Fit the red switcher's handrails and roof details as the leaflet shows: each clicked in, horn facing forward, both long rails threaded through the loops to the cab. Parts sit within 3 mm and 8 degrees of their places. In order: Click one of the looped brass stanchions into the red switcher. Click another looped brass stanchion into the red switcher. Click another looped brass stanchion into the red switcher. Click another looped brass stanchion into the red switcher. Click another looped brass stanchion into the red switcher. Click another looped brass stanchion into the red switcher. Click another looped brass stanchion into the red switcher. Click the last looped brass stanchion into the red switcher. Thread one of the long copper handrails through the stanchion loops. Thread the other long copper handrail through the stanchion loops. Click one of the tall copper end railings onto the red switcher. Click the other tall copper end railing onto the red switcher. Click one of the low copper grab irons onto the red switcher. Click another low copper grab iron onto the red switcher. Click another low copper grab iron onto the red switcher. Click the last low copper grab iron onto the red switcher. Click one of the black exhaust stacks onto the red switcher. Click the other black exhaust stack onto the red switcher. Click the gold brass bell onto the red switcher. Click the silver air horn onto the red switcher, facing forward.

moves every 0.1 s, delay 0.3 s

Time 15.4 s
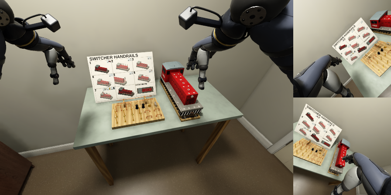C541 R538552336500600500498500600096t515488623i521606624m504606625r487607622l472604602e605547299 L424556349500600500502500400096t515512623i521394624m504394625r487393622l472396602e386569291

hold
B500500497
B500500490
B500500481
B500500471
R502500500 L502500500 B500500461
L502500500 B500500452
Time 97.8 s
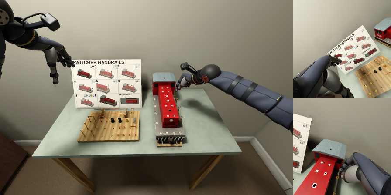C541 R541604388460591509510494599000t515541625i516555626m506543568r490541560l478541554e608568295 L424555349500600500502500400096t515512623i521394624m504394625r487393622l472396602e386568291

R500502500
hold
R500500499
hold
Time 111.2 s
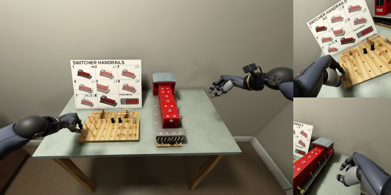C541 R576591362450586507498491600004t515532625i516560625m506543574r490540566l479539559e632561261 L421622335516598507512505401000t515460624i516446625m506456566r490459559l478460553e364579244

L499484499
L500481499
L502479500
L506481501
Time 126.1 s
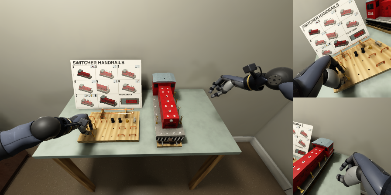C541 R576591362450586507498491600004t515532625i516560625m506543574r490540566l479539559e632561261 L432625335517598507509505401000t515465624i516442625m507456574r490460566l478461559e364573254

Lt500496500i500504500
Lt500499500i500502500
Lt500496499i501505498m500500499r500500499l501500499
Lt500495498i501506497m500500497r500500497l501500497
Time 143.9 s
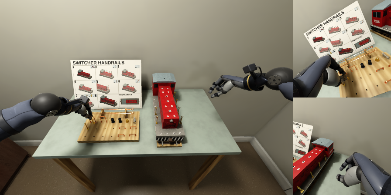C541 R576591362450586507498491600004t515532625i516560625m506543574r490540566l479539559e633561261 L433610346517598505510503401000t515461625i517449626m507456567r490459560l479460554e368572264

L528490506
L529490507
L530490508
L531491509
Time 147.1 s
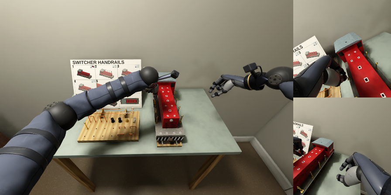C541 R576590362450586507498491600004t515532625i516560625m506543574r490540566l479539559e632561261 L510606374517598505510503401000t516461624i517449626m507456568r490459560l479460554e432574312

hold
hold
L500502501500498500500
L500504501500496500500
L500504500
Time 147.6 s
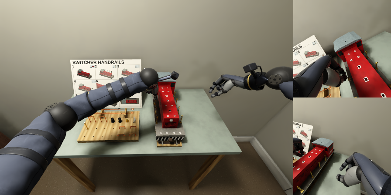C541 R576590362450586507498491600004t515532625i516560625m506543574r490540566l479539559e632561261 L510606374517598505511503401000t516461624i517449626m507456568r490459560l479460554e432574312

L500503500
L499503500
L499503500
L500503500
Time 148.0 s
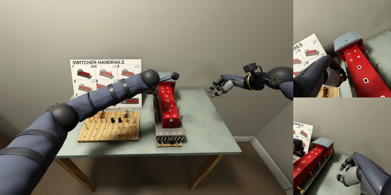C541 R576590362450586507498491600004t515532625i516560625m506543574r490540566l479539559e632561261 L510608374517598506514503401000t516461624i517449626m507456568r490459560l479460554e433575312

L500503500
L500502500
L499501500
hold
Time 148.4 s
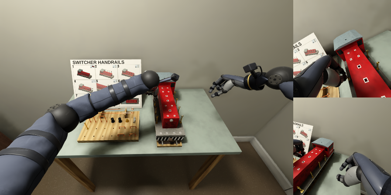C541 R576590362450586507498491600004t515532625i516560625m506543574r490540566l479539559e632561261 L510609374517598506514503401000t516461624i517449626m507456568r490459560l479460554e433576311

hold
hold
L500501500
L500502500
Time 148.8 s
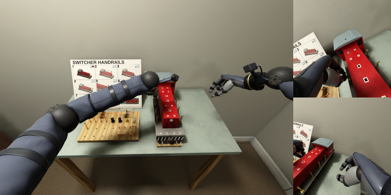C541 R576590362450586507498491600004t515532625i516560625m506543574r490540566l479539559e632561261 L510610374517598506514503401000t516461624i517449626m507456568r490459560l479460554e433576311

L500503500
hold
L500503500
L500504500
Lt500495499
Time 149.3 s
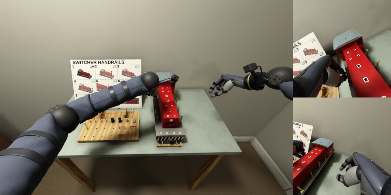C541 R576590362450586507498491600004t515532625i516560625m506543574r490540566l479539559e632561261 L510610375517598506514503401000t516461624i517449626m507456568r490459560l479460554e433576311

L499504499t500494498i500505498m500500499
hold
Lr500499499l500500499
L499502501m500500499
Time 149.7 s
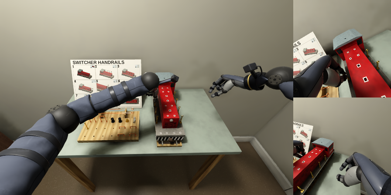C541 R576590362450586507498491600004t515532625i516560625m506543574r490540566l479539559e632561261 L510611375517598506514504401000t516461624i517449626m507456568r490459560l479460554e433577311

L499501501
L500499500
L500497500
L499497501
Lt500495499i501504499
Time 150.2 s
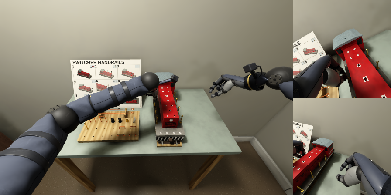C541 R576590362450586507498491600004t515532625i516560625m506543574r490540566l479539559e632561261 L510610374517598506514503401000t516461624i517449625m507456567r490458559l478460553e433577311

L499498500m500500501r500501500l501500501
Li500503499r500501501e499496500
Li500503499
Lt500494498i500504499
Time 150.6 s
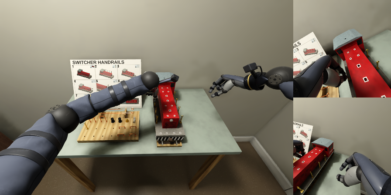C541 R576590362450586507498491600004t515532625i516560625m506543574r490540566l479539559e632561261 L510610374517598505514503401000t516461624i517450625m507456567r490458559l479460554e433576311

Lt500495498i500503499
L500500500t500498500i500501500
L500501500t500501500i500499500
L499501500t500502500i500497500
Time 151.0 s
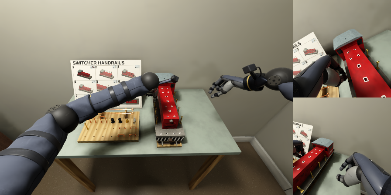C541 R576591362450586507498491600004t515532625i516560625m506543574r490540566l479539559e632561261 L510611374517598506514503401000t516462624i517450625m507456568r490459560l479460554e433576311

Lt500503500i499496500
L500497500t500504500i499495500
L500492499t500508499i499491500m500500503r500500502l500500502
L501485499t500505499i499492500m500501504r500501503l500502503
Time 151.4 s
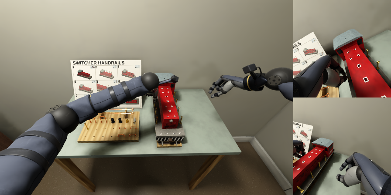C541 R576591362450586507498491600004t515532625i516560625m506543574r490540566l479539559e632561261 L509611375517598506514503401000t516464625i517448625m507456568r490459560l479460554e433577311

L500481500t499501500r500502503
L500486500m500500502r500501503l500501502
L500495500m500500502
Ll500500501
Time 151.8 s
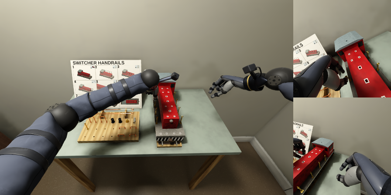C541 R576591362450586507498491600004t515532625i516560625m506543574r490540566l479539559e632561261 L510605374517598506514503401007t516470624i516439625m507457571r490460563l479461557e433574312

Lm499500502r500499501l500500501
L499500499
L495499498r500500501l500499501
L489499496
L485499495
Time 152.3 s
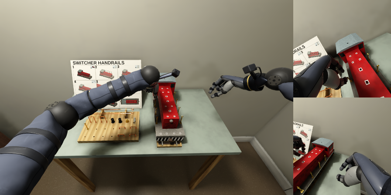C541 R576591362450586507498491600004t515532625i516560625m506543574r490540566l479539559e632561261 L510604374517598506514503401006t515468625i515438625m506457574r490460565l479461559e433573312

L482498494
L479498492e477499496
L476498491500500499500
L473500491501500497500
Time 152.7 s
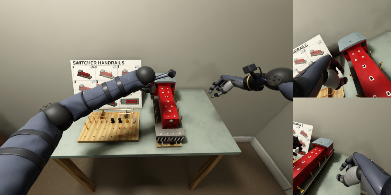C541 R576591362450586507498491600004t515532625i516560625m506543574r490540566l479539559e632561261 L504604372517598506514503401006t515468625i516438625m506457574r490460566l479461559e427574311

L470504490501501494500
L468505489501502493500
L466506488501502493500
L465505487501501492500
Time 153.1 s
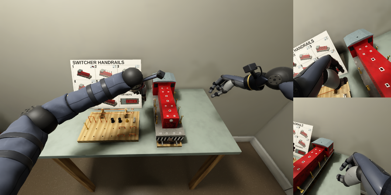C541 R576591362450586507498491600004t515532625i516560625m506543574r490540566l479539559e632561261 L492603368521597507514504401006t515468625i516438625m506457574r490460566l479461559e414576307

L464505487500501492500e458505471
L463505487501502492500e459502468
L462505487501502492500
L462506487500501494500
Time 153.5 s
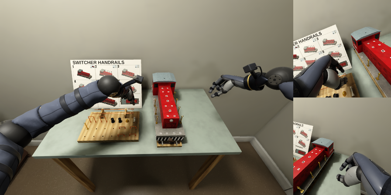C541 R576591362450586507498491600004t515532625i516560625m506543574r490540566l479539559e632562261 L476606363534594508512504401006t515468625i516438625m506457574r490460566l479461559e396580296

L463507488
L463507489
L462507489
L463507489500500500500
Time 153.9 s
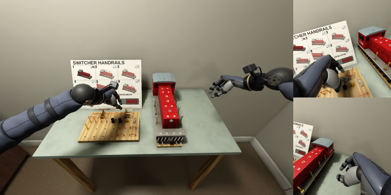C541 R576591362450586507498491600004t515532625i516560625m506543574r490540566l479539559e633561261 L460609357540591508511504401006t515468625i516438625m506457574r490460566l479461559e381581281

L464507490
L465507490
L467507490
L469506490
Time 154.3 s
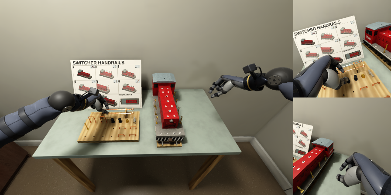C541 R576591362450586507498491600004t515532625i516560625m506543574r490540566l479539559e633561261 L446611353540591508511504401006t515468625i516438625m506457574r490460566l479461559e371577268

L470506491
L473507492
L476508493
L480509495
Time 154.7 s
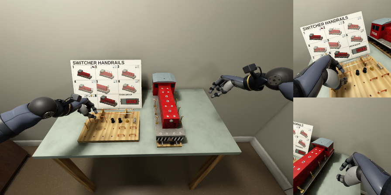C541 R576591362450586507498491600004t515532625i516560625m506543574r490540566l479539559e632561261 L431615349540591508511504401006t515468625i516438625m506457574r490460566l479461559e365572257

L483510496
L485509496
L489508497
L494509498
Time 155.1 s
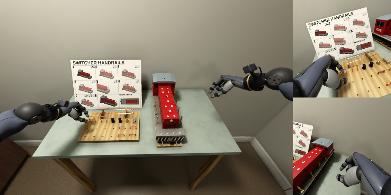C541 R576591362450586507498491600004t515532625i516560625m506543574r490540566l479539559e632561261 L423618347540591508511504401006t515468625i516438625m506457574r490460566l479461559e363569250

L498511499
L500511500
L501510501
L500507500
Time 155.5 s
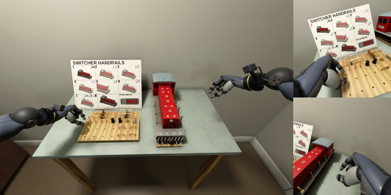C541 R576591362450586507498491600004t515532625i516560625m506543574r490540566l479539559e632561261 L420622346540591508511504401006t515468625i516438625m506457574r490460566l479461559e362569248

L500505500
L500503500
hold
hold
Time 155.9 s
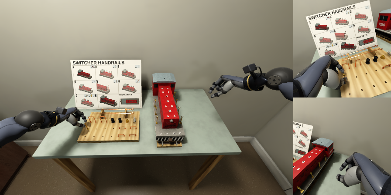C541 R576591362450586507498491600004t515532625i516560625m506543574r490540566l479539559e632561261 L420626346540591508511504401006t515468625i516438625m506457574r490460566l479461559e363570249

hold
L500501500
Lt500495500i500503500
L500501500t500494500i500504501
Lt500494500i500504500
Lt500495500i501506500
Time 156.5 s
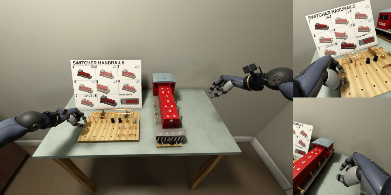C541 R576591362450586507498491600004t515532625i516560625m506543574r490540566l479539559e632561261 L420626346540591508511504401006t515468625i516438625m506457574r490460566l479461559e363570249

Lt500495500i501506500
Lt500495500i501506500
Lt500496499i500504499
Lt501493497i501506497m500500498r500500498l500500498
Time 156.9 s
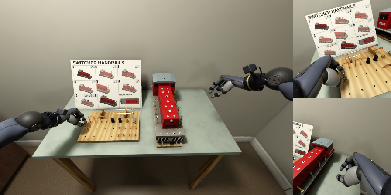C541 R576591362450586507498491600004t515532625i516560625m506543574r490540566l479539559e632561261 L420626346540591508511504401000t515461625i516444626m506457574r490460566l479461559e363570249

Li501505497m501500497r500500497
Li501503498m501500497r500500497l501500497
Lm500500497r500500497
Lm500500497r500500497l500500498
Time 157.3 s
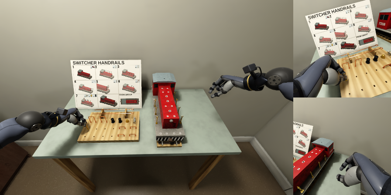C541 R576591362450586507498491600004t515532625i516560625m506543574r490540566l479539559e632561261 L420626346540591508511504401000t515461625i517448626m506457573r490460565l479461558e363570249

hold
Lm500500497r500499498l500499498
hold
hold
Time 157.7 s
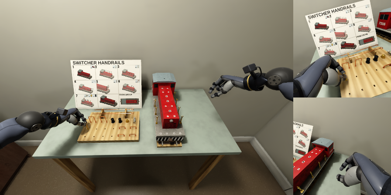C541 R576591362450586507498491600004t515532625i516560625m506543574r490540566l479539559e632561261 L420626346540591508511504401000t515459624i517445626m506457568r490460560l479460555e363570249

L501496500i500506498m500499499r499499499
L501492500
L500491500
L500491499
L500490499
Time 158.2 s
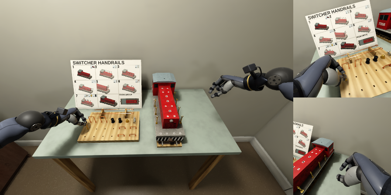C541 R576591362450586507498491600004t515532625i516560625m506543574r490540566l479539559e632561261 L420625346540591508511504401000t515459624i516445626m506456566r490459559l479459554e363570249

L500489500
L500487500
L500484500
L500482500
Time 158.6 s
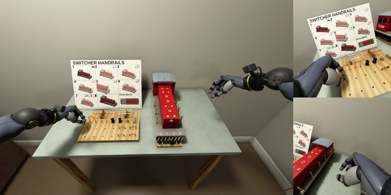C541 R576591362450586507498491600004t515532625i516560625m506543574r490540566l479539559e632561261 L420620346540591508511504401000t515459624i516445626m506456566r490459559l479459554e362569249

L500480500
L504481501e500494503
L510483503
L517486504
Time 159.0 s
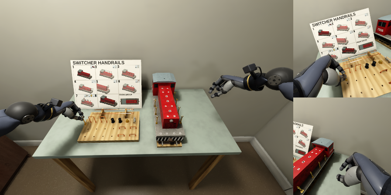C541 R576591362450586507498491600004t515532625i516560625m506543574r490540566l479539559e632562261 L420612346540591508511504401000t515459624i516445626m506456566r490459559l479459554e362567248

L523489505
L526490506
L528489507
L529489509
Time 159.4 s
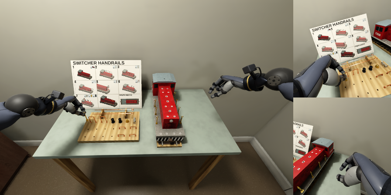C541 R576591362450586507498491600004t515532625i516560625m506543574r490540566l479539559e633562261 L427607347540591508511504401000t515459624i516445626m506456566r490459559l479459554e363568253

L530490510
L531492512e514507530
L531494514
L531494515
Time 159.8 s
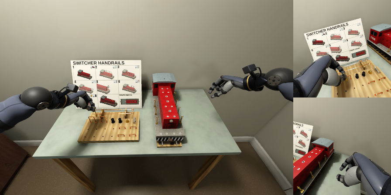C541 R576591362450586507498491600004t515532625i516560625m506543574r490540566l479539559e633562261 L439603351540591508511504401000t515459624i516445626m506456566r490459559l479459554e368572264

L532494515
L533495515
L533494515
L533494515
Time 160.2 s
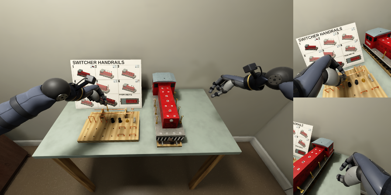C541 R576591362450586507498491600004t515532625i516560625m506543574r490540566l479539559e632561261 L453599357540591508511504401000t515459624i516445626m506456566r490459559l479459554e376575277

L533495515
L532495515
L531494515e526497523
L531494515e526495522
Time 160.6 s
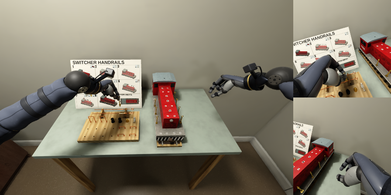C541 R576591362450586507498491600004t515532625i516560625m506543574r490540566l479539559e632561261 L467597364540591508511504401000t515459624i516445626m506456566r490459559l479459554e387577290

L531496515
L530500515
L529501516
L528502516
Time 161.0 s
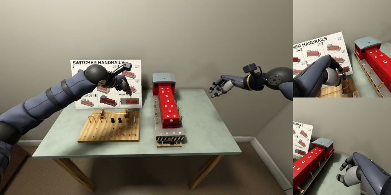C541 R576591362450586507498491600004t515532625i516560625m506543574r490540566l479539559e632561261 L483595371540591508511504401000t515459624i516445626m506456566r490459559l479459554e399575299

L527502516
L525502514
L524502513
L522502512
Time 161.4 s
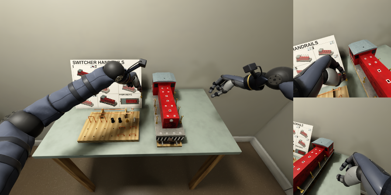C541 R576590362450586507498491600004t515532625i516560625m506543574r490540566l479539559e632561261 L495596378540591508511504401000t515459624i516445626m506456566r490459559l479459554e411575306

L521503511
L518505510e518496505
L514507509
L508510507
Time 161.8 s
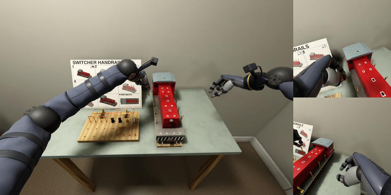C541 R576591362450586507498491600004t515532625i516560625m506543574r490540566l479539559e632561261 L504597384540591508511504401000t515459624i516445626m506456566r490459559l479459554e422575310

L505513505
L502513504
L503511503
L502510503
